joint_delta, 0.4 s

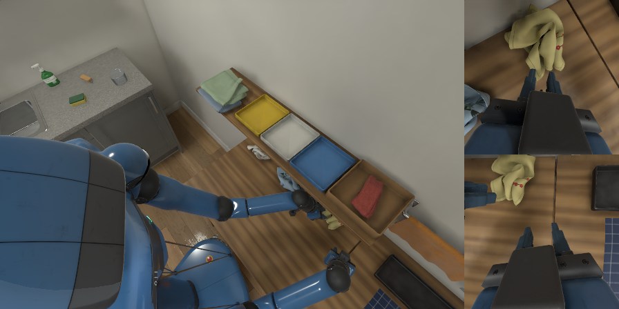R joints 3 16 96 15 -80 -28, 640 -188 106, 53 23 -82, 44 -90 3, 40. L joints -18 29 67 6 -60 -10, 698 -10 57, 52 -26 -81, -45 -89 0, 25. Torso joints 659. Base. Camera 260 -185 1138, 15 52 -84, 91 -41 -9

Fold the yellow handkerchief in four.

R485534409498543517500 L500529435506535489500 B500500500
